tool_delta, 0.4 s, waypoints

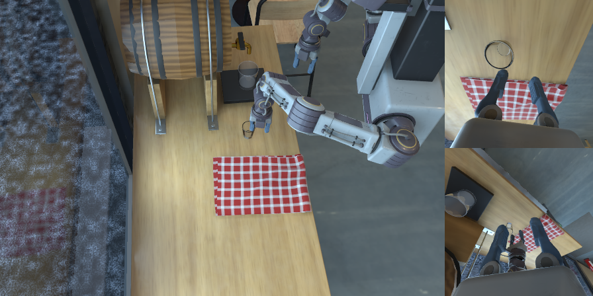R 277 1126 1019, -4 100 -8, 87 0 -49, 37. L 134 1297 882, 0 100 1, 99 0 -15, 36. Base. Camera 1391, 0 85 52, 100 0 0

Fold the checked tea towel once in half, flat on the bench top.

R500500500 L500500500500500500500 B533505526
